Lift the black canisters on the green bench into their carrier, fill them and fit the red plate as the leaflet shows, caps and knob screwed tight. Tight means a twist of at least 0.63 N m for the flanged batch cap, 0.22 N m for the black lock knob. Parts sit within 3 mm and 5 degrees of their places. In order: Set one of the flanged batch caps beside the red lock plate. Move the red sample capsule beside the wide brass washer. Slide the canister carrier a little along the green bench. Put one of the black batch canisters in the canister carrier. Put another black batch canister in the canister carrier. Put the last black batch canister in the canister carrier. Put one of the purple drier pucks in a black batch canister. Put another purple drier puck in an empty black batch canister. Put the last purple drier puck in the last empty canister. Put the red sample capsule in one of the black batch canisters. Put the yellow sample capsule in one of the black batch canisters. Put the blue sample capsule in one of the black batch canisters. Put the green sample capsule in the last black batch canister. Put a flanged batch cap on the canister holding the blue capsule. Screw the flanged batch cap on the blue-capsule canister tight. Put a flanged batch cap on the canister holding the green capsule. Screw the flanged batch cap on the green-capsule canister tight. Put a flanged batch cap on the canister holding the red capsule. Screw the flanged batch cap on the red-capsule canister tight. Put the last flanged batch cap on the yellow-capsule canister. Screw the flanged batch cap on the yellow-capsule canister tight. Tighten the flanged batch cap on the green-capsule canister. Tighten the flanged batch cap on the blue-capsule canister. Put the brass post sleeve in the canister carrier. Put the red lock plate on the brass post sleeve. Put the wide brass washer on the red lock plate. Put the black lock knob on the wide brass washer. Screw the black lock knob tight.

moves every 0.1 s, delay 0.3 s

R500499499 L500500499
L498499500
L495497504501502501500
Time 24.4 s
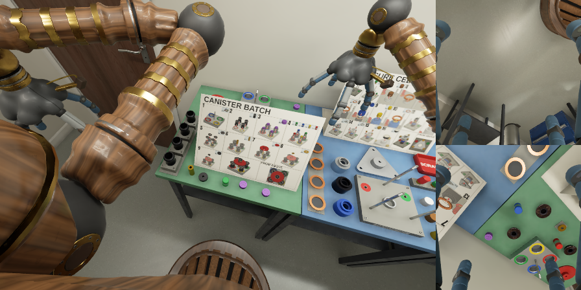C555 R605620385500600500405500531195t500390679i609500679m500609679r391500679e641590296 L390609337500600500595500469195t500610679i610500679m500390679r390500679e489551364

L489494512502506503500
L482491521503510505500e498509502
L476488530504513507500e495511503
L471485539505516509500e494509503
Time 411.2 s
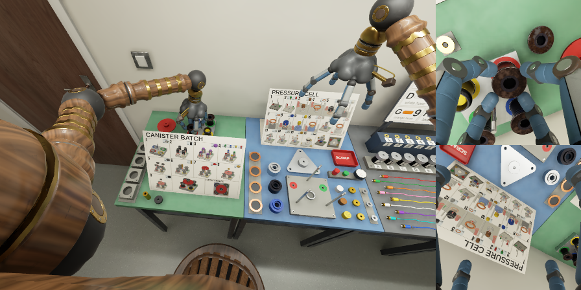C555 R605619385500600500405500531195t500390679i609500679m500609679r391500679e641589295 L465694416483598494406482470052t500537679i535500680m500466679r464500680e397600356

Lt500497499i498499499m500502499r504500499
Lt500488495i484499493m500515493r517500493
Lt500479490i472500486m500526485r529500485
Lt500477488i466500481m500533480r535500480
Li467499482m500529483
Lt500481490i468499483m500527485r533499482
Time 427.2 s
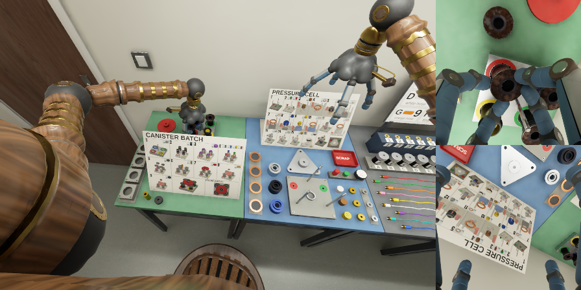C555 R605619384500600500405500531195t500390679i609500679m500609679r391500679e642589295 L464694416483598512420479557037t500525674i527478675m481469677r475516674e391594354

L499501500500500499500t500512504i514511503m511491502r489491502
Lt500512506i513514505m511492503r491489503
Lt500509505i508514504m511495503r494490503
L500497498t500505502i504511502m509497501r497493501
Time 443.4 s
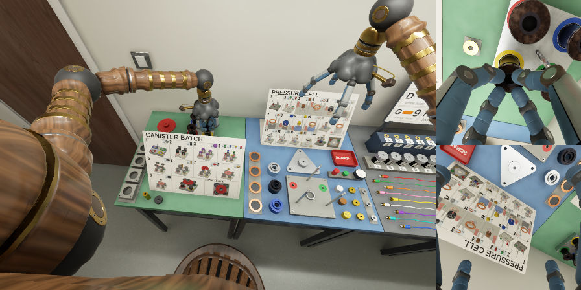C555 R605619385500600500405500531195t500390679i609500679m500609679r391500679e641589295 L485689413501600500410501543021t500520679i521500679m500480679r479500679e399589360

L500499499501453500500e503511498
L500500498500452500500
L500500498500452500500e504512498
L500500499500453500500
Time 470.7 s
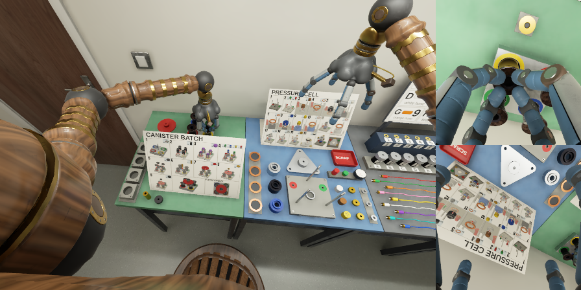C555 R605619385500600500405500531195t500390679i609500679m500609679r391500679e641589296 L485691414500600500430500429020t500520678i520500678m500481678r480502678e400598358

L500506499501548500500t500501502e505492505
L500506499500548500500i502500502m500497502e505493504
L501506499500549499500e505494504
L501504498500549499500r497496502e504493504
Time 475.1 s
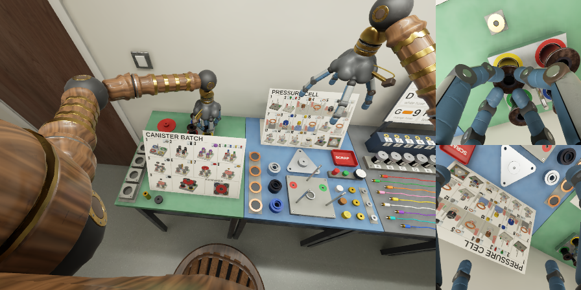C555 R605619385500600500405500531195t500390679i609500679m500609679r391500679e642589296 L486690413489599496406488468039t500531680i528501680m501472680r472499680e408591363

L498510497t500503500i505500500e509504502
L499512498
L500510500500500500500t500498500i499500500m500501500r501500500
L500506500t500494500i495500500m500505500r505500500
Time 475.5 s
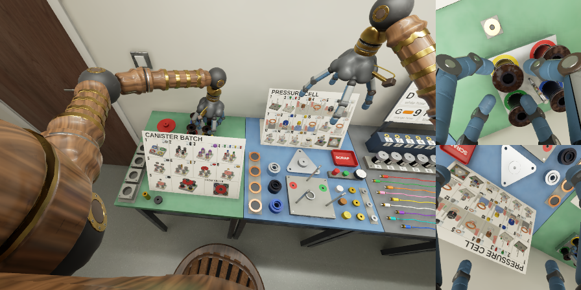C555 R605619384500600500405500531195t500390679i609500679m500609679r391500679e641589295 L485690413482598494407481469066t500543679i542500679m500457679r458500679e412590365

hold
Lt500494500i495500500m500505500r505500500
Lt500494500i495500500m500505500r505500500
Lt500494500i495500500m500505500r505500500
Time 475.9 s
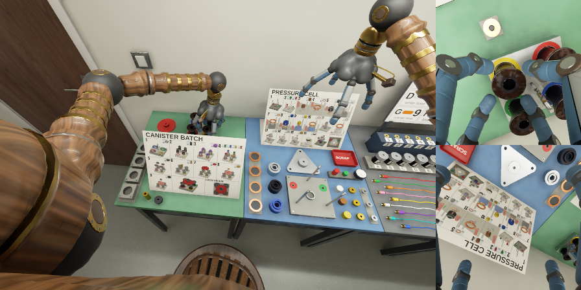C555 R605619385500600500405500531195t500390679i609500679m500609679r391500679e641589295 L485694413482598494407481469058t500538679i539500679m500461679r461500679e413592365

Lt500494500i495500500m500505500r501500500
Lt500500499i495500500m500502500r499501500
Lt500493496i491500496m500510496r510501496
Lt500484492i479500489m500522489r524501489
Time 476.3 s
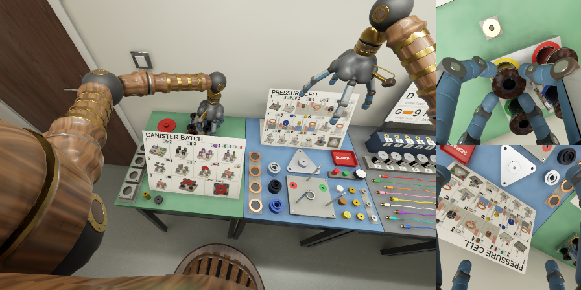C555 R605619385500600500405500531195t500390679i609500679m500609679r391500679e641589295 L485693413482598494407481469048t500532680i534500679m500465680r463499679e413591365

L500500499t500476488i468500481m500533481r534500482
Li467499481m500532481r535499481
Lt500479489i468499482m500531482r534499482
Li472498485m500530483r531500484
L498505498i472497484r529500485
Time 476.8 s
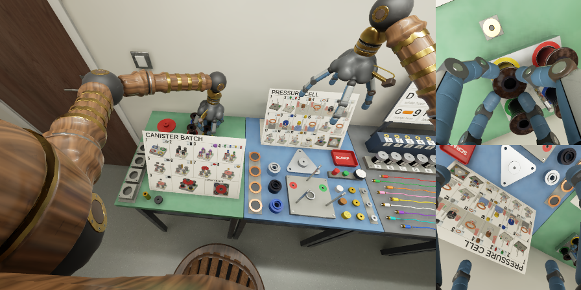C555 R605619385500600500405500531195t500390679i609500679m500609679r391500679e641589295 L486693413482598494407481469039t500528677i531502677m500470677r466500678e413591365

L496509497
L493513496
L492518496
L490522495
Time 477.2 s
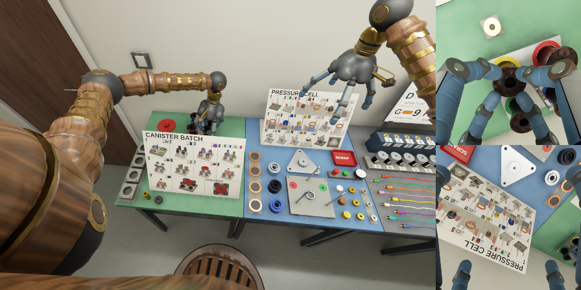C555 R605619385500600500405500531195t500390679i609500679m500609679r391500679e641589296 L486693414482598495407481468038t500528678i529503676m500470677r470500676e413591365

L488526495
L488528495
L488528495
hold
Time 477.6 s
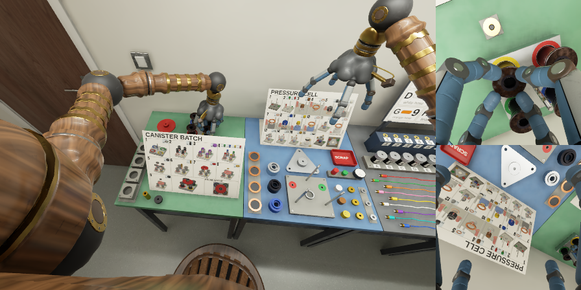C555 R605619385500600500405500531195t500390679i609500679m500609679r391500679e640590297 L485693415482598496407482468038t500527678i529502675m500470677r470499676e412592366

hold
hold
L488528495498508500500
L488528495498516501500e501507498
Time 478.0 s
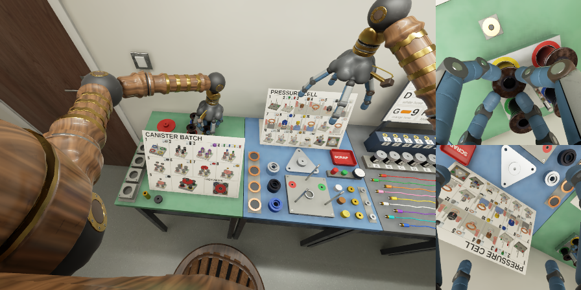C555 R605619386500600500405500531195t500390679i609500679m500609679r391500679e640589298 L484693415482598496407482468038t500527677i529502675m500469677r469499675e411593366

L488528496498518501500e502506499
L487528496498518501500e500508498
L487528497498519501500e499509497
L487527498498518501500e499509497
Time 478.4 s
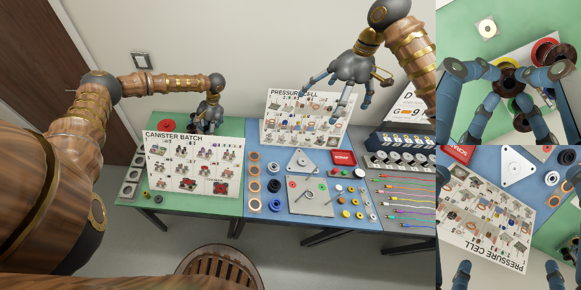C555 R605619386500600500405500531195t500390679i609500679m500609679r391500679e640589298 L484693415482598499403482483038t500527677i529501675m500469677r469499675e411590367

L487527498498511501500e500510497
hold
L487527499498502501500
L487527499498501501500
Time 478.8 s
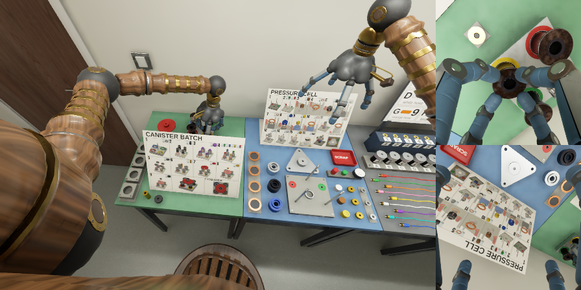C555 R605619386500600500405500531195t500390679i609500679m500609679r391500679e640589298 L484694415482598503402482507038t500527677i529498674m495469677r468502675e410589367

hold
L488527499498502501500
L488527499498508501500
L488527500499515501500
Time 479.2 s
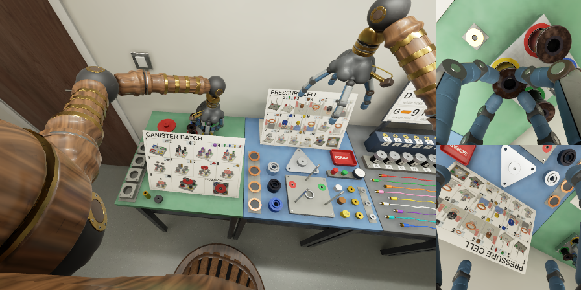C555 R605619386500600500405500531195t500390679i609500679m500609679r391500679e640589298 L484694415482598503402482509038t500527677i529498674m495469677r468502675e409589367

L488527500499519501500
L488527501499520501500t500481489i473504488
L488527501498519502500e501505499
L488527502498518502500e502504500
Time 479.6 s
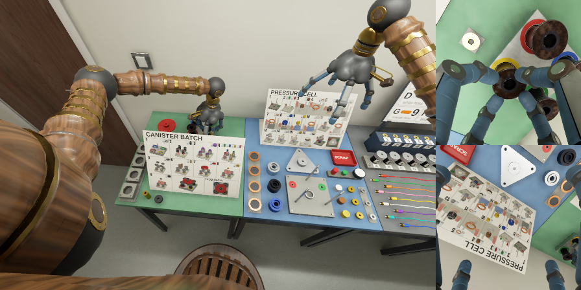C555 R605619386500600500405500531195t500390679i609500679m500609679r391500679e640589299 L484694415483598507405482527038t500526677i528496673m493469677r468504675e408588367

L489527502499512501500
L489526502
Lt500484491i479509492m510527486r525492488
Lt500488494i484509496m510522490r520492492
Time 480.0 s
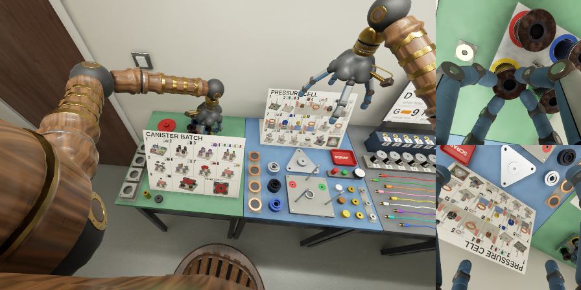C555 R605619387500600500405500531195t500390679i609500679m500609679r391500679e640589299 L484694415485598510414481548038t500526677i527491672m490469677r469508675e407585368

L490526502499502501500t500492496i489509499m510517493r515492495
L490526502499509501500t500496498i495509502m510511496r509492498
L489526503499516501500t500500501i500509504m510505499r503492501
L490526503499519501500
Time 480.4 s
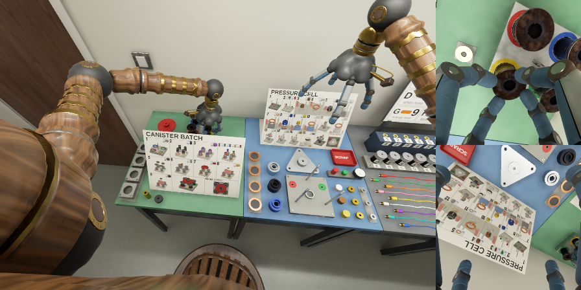C555 R605619387500600500405500531195t500390679i609500679m500609679r391500679e640589299 L484694415485598510415482549038t500526677i527491672m490468677r469508675e407585367

L491526503499519501500
L491526503499519501500
L492526503499519500500e498505498
L493525502499512500500
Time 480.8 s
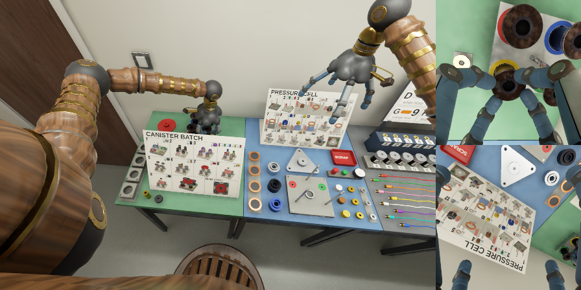C555 R605619387500600500405500531195t500390679i609500679m500609679r391500679e640589299 L484694415487598514430481568040t500524676i525487671m495465679r469509675e406583367

L495524498498505500500t500503502i495505499m503511496r504490502
Lt500503502i493502498m503513495r505490501
Lt500502502i492502497m503514495r506490501
L495522498496500501500t500501502i491502497m502515495r507490501
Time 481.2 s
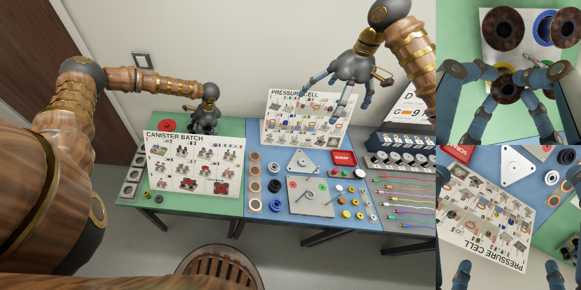C555 R605619386500600500405500531195t500390679i609500679m500609679r391500679e641589298 L483695416489598519442479579038t500521674i531498677m497463679r470510674e404581366

L498516497496494501500t500500501i490501496m502516494r508490500
L502510496496488500500i489501495m502517493r509490499
L504504495496486500500t500498500i487500494m501518493r510490498
L506498494496486500500i489499496m500514495r508493499
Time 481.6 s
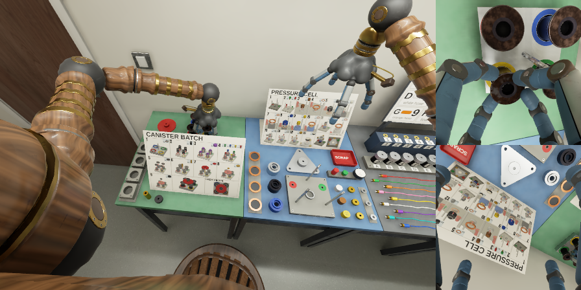C555 R605619386500600500405500531195t500390679i609500679m500609679r391500679e641589298 L484694416489598518439478576038t500522674i531500678m499464679r471510674e404582366

L504498494497491500500t500499499i496499498m499504498r502498499
L503499495t500500499i500499500m498499500r499501499
L502499495t500501499i501499499m499498499r498500499
Lt500502500i501499499m499498499r497500499
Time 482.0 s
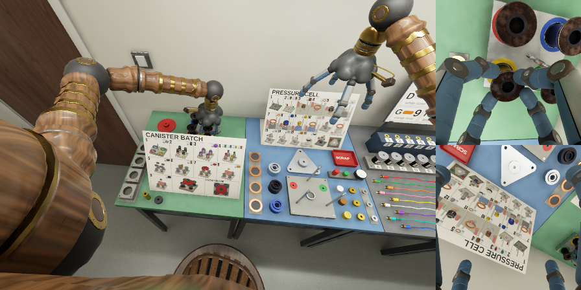C555 R605619385500600500405500531195t500390679i609500679m500609679r391500679e641589295 L485693413485598514426480564039t500523675i532502678m501465680r472509676e407582364

Lt500502500i502499499m500498499
Lt500508501i506499500m500495500r493498501
Lt500512503i508499501m500496500r490494503
Lt500513503i508499501r492493503
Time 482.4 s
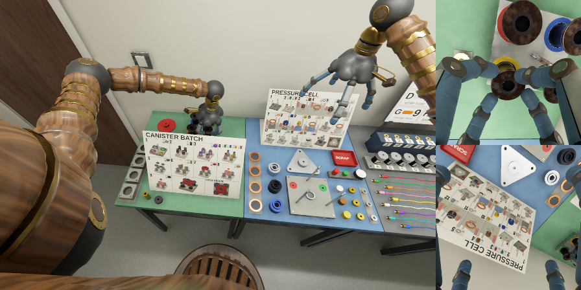C555 R605619385500600500405500531195t500390679i609500679m500609679r391500679e641589295 L485693413486598513426481564044t500526675i534501678m500462679r469510674e407583365

Li504500501r496494503
L500498499i501500501r498496502
L500490499t500502501i499500500
L500482499t500499501i497500500m500503500r501498501e501491502
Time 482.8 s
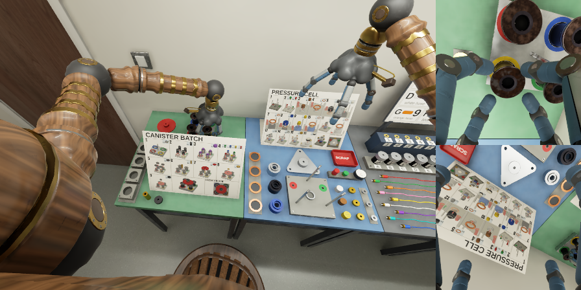C555 R605619385500600500405500531195t500390679i609500679m500609679r391500679e641589295 L486694413486598512426481564062t500540678i543500679m500458679r460503678e407583365

L499481499496500496500t500493501i492500500m500509500r507499500e494492499
L498484499492500492500t500489500i488500500m500512500r512499500e487499495
L497491501492500490500t500488500i488500500m500513500r513500500e489506495
L497497502493499491500t500488500i487500500m500513500r513500500e492511495
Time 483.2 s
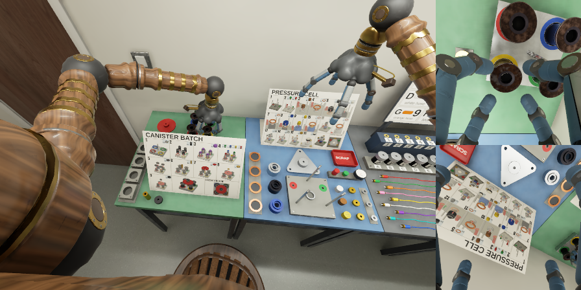C555 R605619385500600500405500531195t500390679i609500679m500609679r391500679e641589295 L486687413488599510425484565058t500539679i540500679m500461679r460500679e405579365

L499499500495500495500t500494500i494500499m500505499r506500499
L500500499498500498500t500493497i489500495m500511495r511500495
Lt500498500i497500500m500503500r503500500
Lt500497500i497500501m500503501r503500501
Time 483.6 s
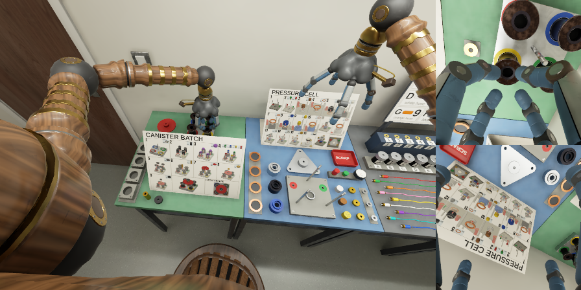C555 R605619385500600500405500531195t500390679i609500679m500609679r391500679e642589295 L485685413500600500424500565030t500525679i526500679m500475679r475500679e400581362

L500499498
Lt500494497i492500496m500508496r508500496
L499500498t500487494i482500490m500519490r518500490
L499500498t500499500i498500499m500502499r502500499
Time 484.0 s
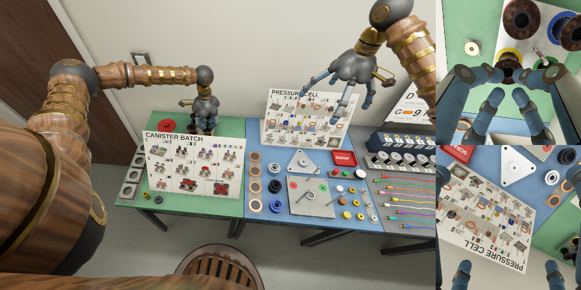C555 R605619385500600500405500531195t500390679i609500679m500609679r391500679e641589295 L485685413500600499424501565022t500521678i522500679m500479679r479500679e399582362

Lt500499500i497500499m500503499r503500499
Lt500507504i508500505m500491505r492500505
Lr493500504
Lt500504502
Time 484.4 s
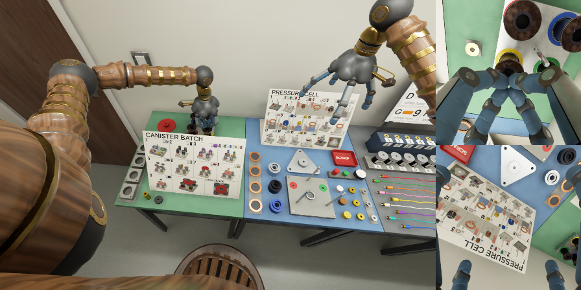C555 R605619385500600500405500531195t500390679i609500679m500609679r391500679e641589295 L485685413500600499424501565009t500516676i514500675m500487675r487500675e399582362

L500504499
L500513500m500499500
L501515500501490500500
L501509499501471501500e507510501
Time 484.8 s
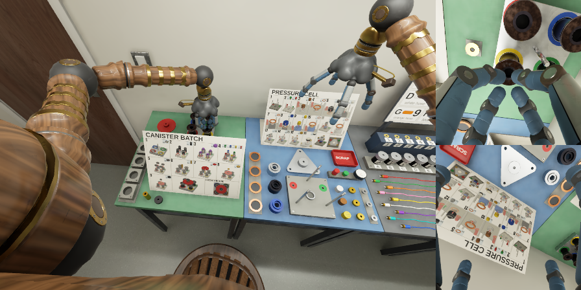C555 R605619385500600500405500531195t500390679i609500679m500609679r391500679e641589295 L485686413500600499424501565020t500520679i520500679m500480679r480500679e399582362

L500502499501458501500e506508501
L500500499500454500500
L500499498500453500500e504512499
L500499498500453500500
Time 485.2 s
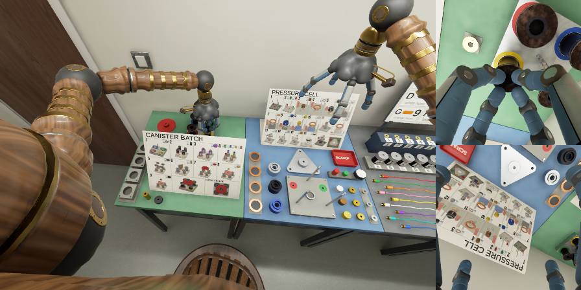C555 R605619385500600500405500531195t500390679i609500679m500609679r391500679e641589295 L485690413499600500405499532021t500520679i520500679m500480679r480500679e400586361

L500499499500453500500e503509499
L500500499500453500500
L500499499500453500500e503511498
L499499499500453500500
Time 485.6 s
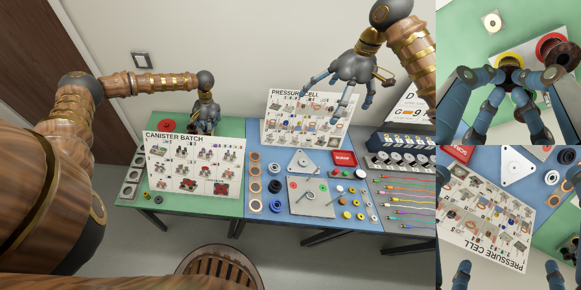C555 R605619385500600500405500531195t500390679i609500679m500609679r391500679e641589295 L485690413500600500408499460021t500520679i520500679m500480679r480500679e400591360

L500499499501453500500e504512498
L500500498500453500500
L500499499500453500500e504512498
L500500499500453500500
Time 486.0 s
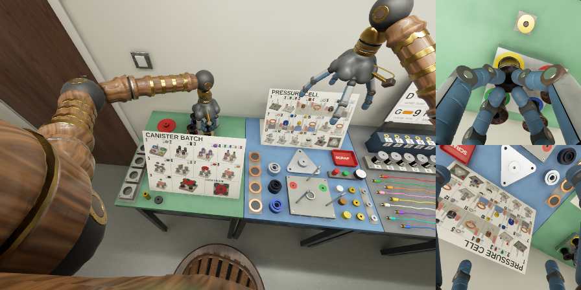C555 R605619385500600500405500531195t500390679i609500679m500609679r391500679e641589295 L485691413500600500459500409021t500520679i520500679m500480679r480500679e399595358

L500499499500453500500e504513497
L500500499500453500500
L500501499500453501500e506515496
L501504498500456500500
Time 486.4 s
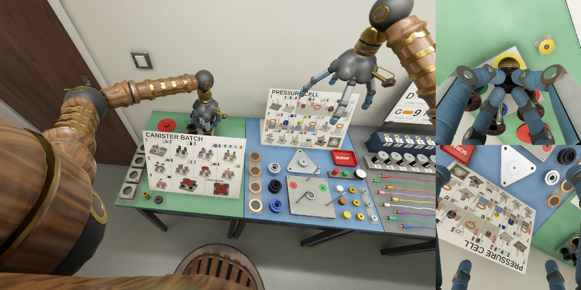C555 R605619385500600500405500531195t500390679i609500679m500609679r391500679e641589295 L485690413500600499530499405021t500520679i520500679m500480679r480500679e399601356

L500505499501487500500e505506500
L500506498501525500500e504494505
L500506498500545500500e504489507
L500506498500550500500e505488508
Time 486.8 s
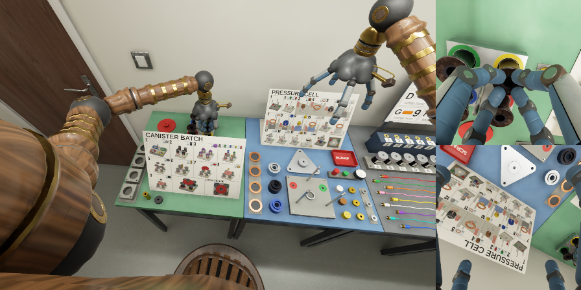C555 R605619385500600500405500531195t500390679i609500679m500609679r391500679e641589296 L485691413501600499573499432020t500520678i520500678m500480678r480500678e400606355

L499506499500550500500t500502501i502501501r498498501e505489507
L499506499500550500500m502498502r497497502e505490506
L499506499500550500500t500503502i503501502m502497502e505490506
L499506498500550500500r496496502e505491506
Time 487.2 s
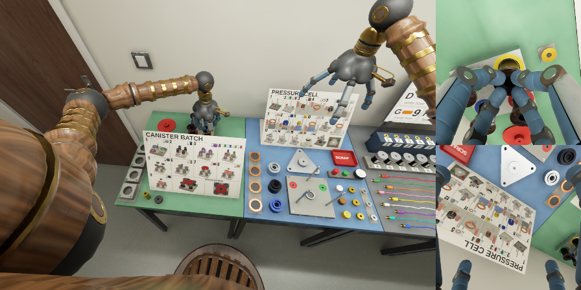C555 R605619385500600500405500531195t500390679i609500679m500609679r391500679e641589296 L485691414500600500512500401018t500518678i519499678m499481678r482504678e399600358

L499506498500550500500t500504502i504502502m503496502r496496502e506492506
L499506498500550501500t500504502m503496502e506492505
L499507499500550501500m503496502r496497502e507494505
L499507499500549500500t500504502i504505502m502495502r496498502e505494504
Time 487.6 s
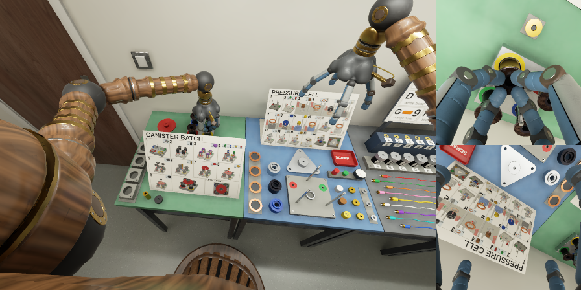C555 R605619385500600500405500531195t500390679i609500679m500609679r391500679e641589296 L486691414500600500441500419018t500519678i519497678m499481678r481500678e400594360

L498507499500548500500i504505502r495498502e505494504
L498507498500547500500t500504503i505504503m502495503e505494504
L499506498500547500500t500505503e506496504
L499504498500548500500r496499503e504495503
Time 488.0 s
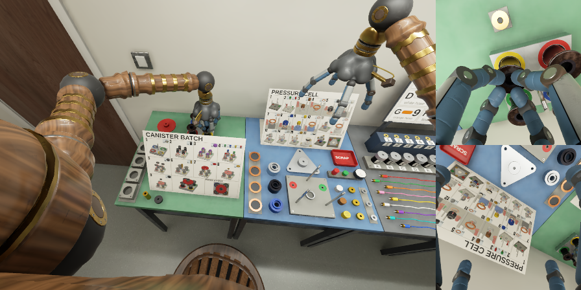C555 R605619385500600500405500531195t500390679i609500679m500609679r391500679e641589296 L486691414500600500402500480019t500519678i519500678m500480678r481499678e400589362

L498503498500537500500r497500502e504496503
L498504498500518500500
L499504498t500503501
Li503501501m502497501r498500501
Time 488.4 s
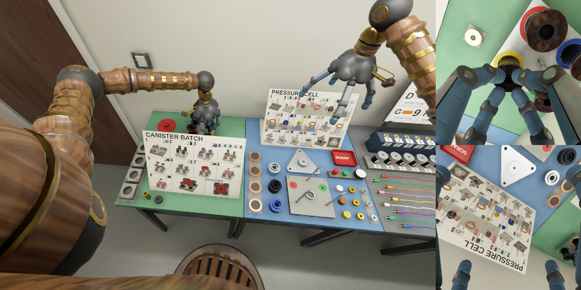C555 R605619385500600500405500531195t500390679i609500679m500609679r391500679e641589296 L485691414500600501410500543022t500521680i521501680m500479680r478499680e401585362

hold
L499503499500491500500t500502501r499500501
L499500498500472500500t500501500i503500501r499500500
L499499498500458500500i502499501r500501500e502507499
L499499499500454500500t500499499i501498500m499499500
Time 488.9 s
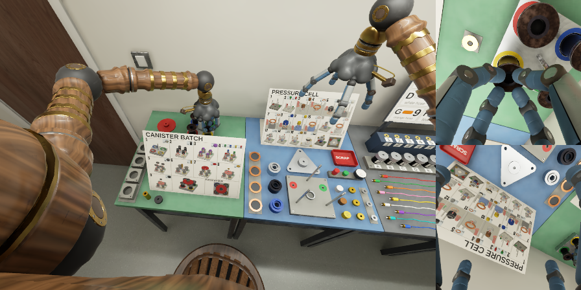C555 R605619385500600500405500531195t500390679i609500679m500609679r391500679e641589296 L486691413500600501410500544024t500522680i521502680m501479680r478499680e400585362

L500499499500454500500t500498499i500498499m498500499r502500499
L500499498500454500500i498499499m498502499r502500499e504510499
L500499499500454500500i498499499m499502499
L500499499500454500500t500499500e504510499
